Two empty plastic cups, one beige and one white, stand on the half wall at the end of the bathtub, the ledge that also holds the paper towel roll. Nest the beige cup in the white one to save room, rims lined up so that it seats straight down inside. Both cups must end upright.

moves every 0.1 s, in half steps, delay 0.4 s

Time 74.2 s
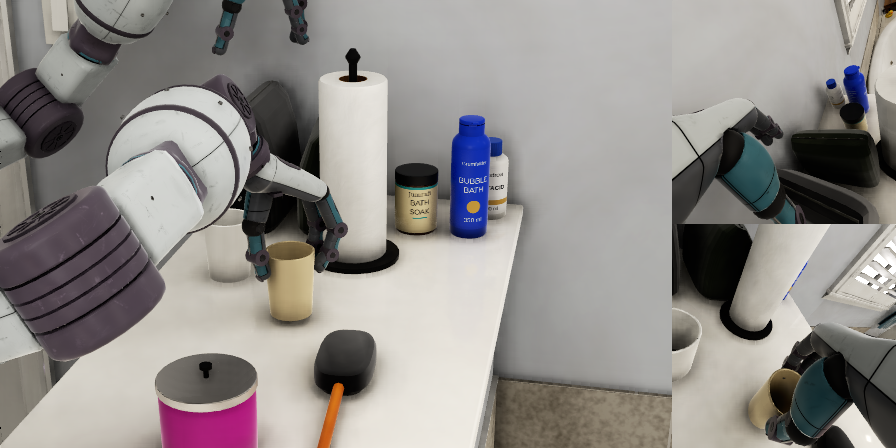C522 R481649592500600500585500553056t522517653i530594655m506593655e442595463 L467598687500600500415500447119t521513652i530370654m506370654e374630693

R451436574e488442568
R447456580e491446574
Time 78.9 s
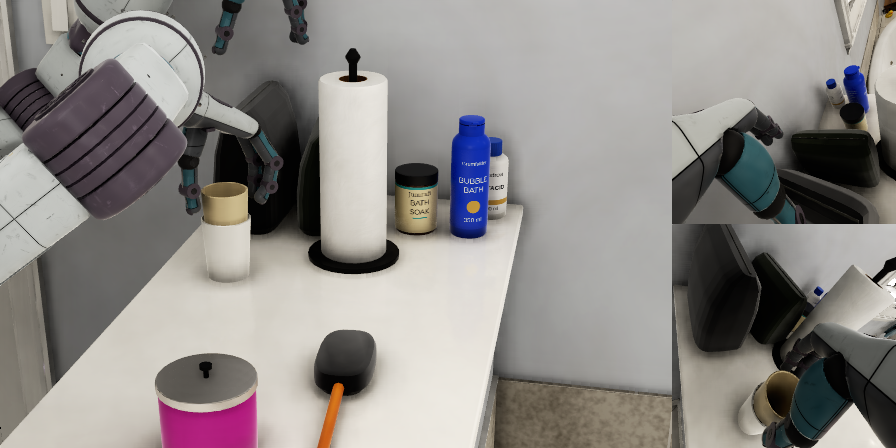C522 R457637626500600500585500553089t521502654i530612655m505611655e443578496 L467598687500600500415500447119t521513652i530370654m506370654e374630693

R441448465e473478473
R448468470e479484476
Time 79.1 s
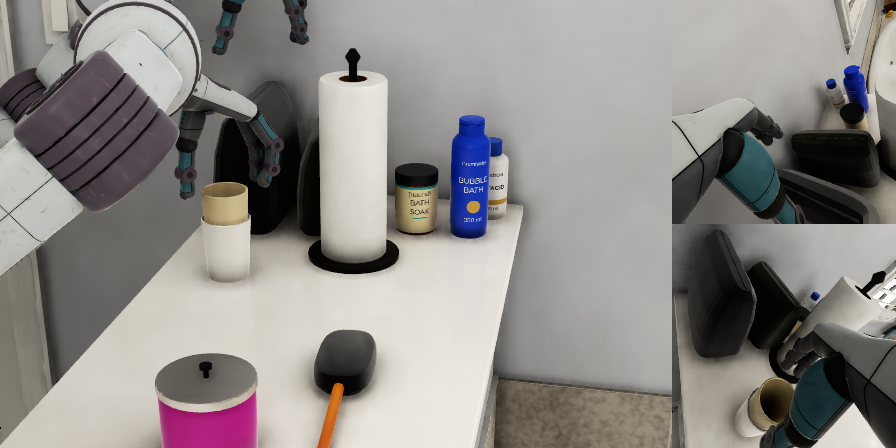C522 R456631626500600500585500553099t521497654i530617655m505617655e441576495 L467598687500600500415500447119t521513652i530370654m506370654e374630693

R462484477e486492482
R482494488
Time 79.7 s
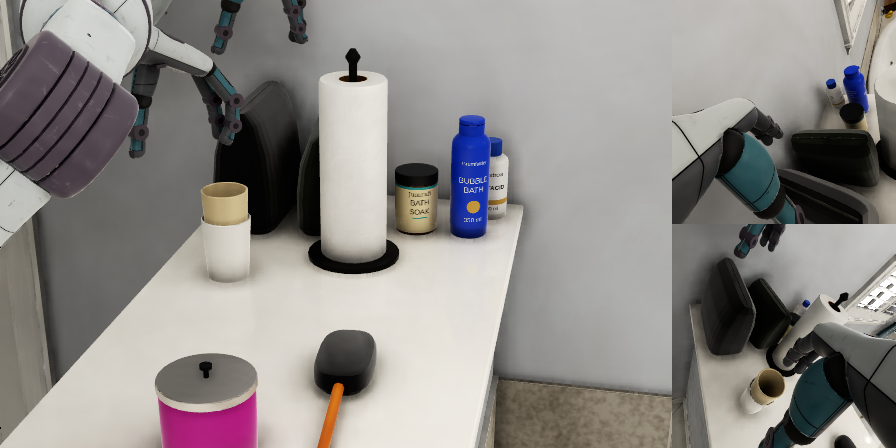C522 R442616617500600500585500553105t521495654i530621655m505620655e435571487 L467598687500600500415500447119t521513652i530370654m506370654e374630693

hold
hold
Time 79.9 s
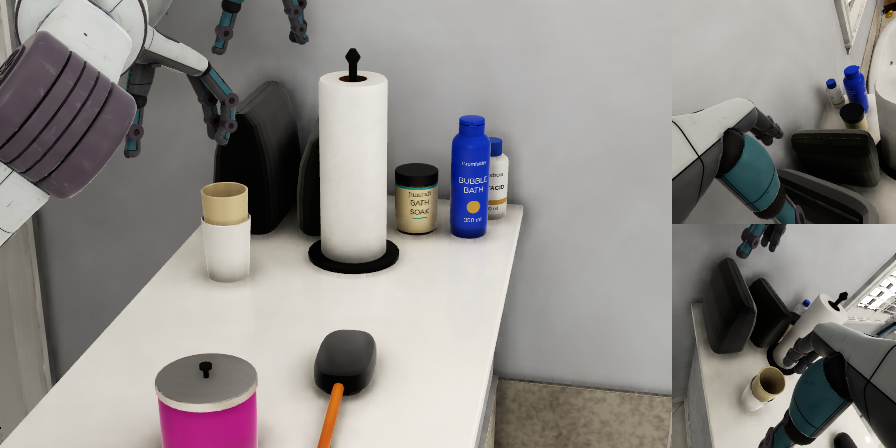C522 R442616617500600500585500553105t521495654i530621655m505620655e435571488 L467598687500600500415500447119t521513652i530370654m506370654e374630693

R500500500
hold
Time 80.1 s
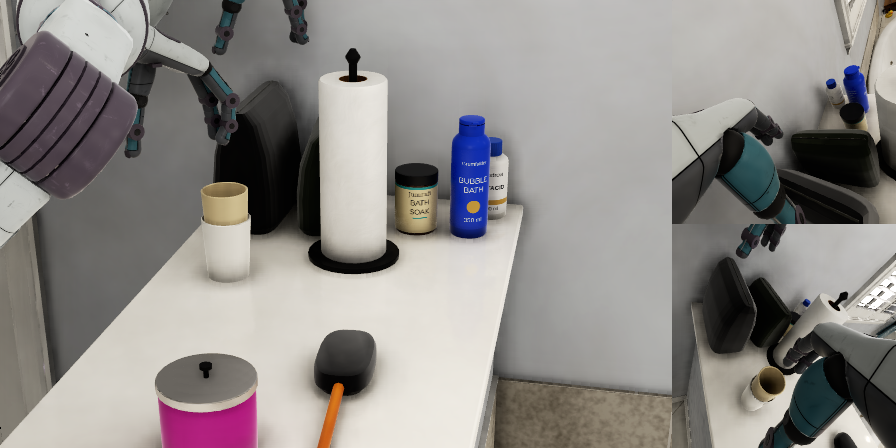C522 R442616617500600500585500553105t521495654i530621655m505620655e435571488 L467598687500600500415500447119t521513652i530370654m506370654e374630693

hold
hold
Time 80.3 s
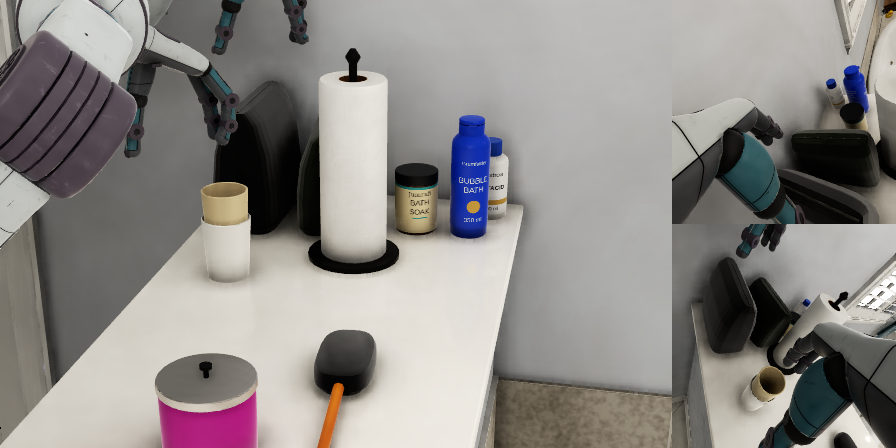C522 R442616617500600500585500553105t521495654i530621655m505620655e435571488 L467598687500600500415500447119t521513652i530370654m506370654e374630693

hold
hold
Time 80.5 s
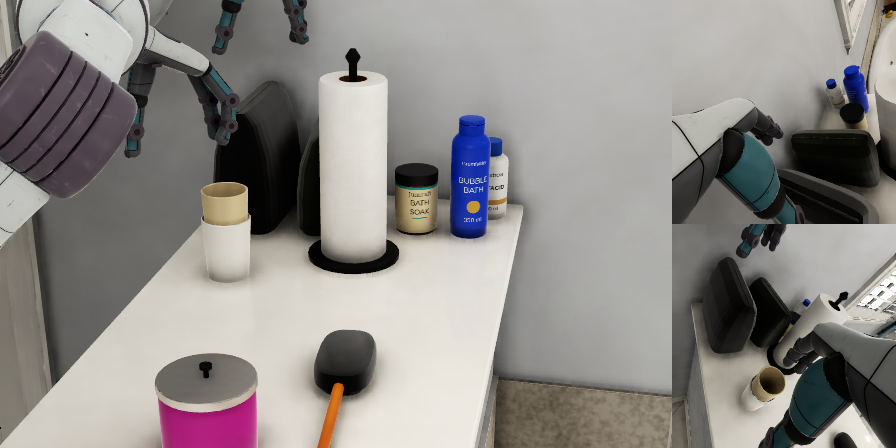C522 R442616617500600500585500553105t521495654i530621655m505620655e435571488 L467598687500600500415500447119t521513652i530370654m506370654e374630693

hold
hold
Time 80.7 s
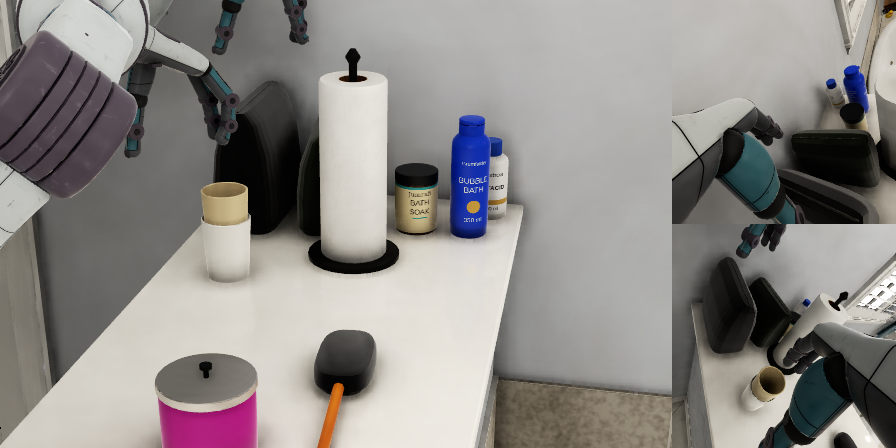C522 R442616617500600500585500553105t521495654i530621655m505620655e435571488 L467598687500600500415500447119t521513652i530370654m506370654e374630693

done
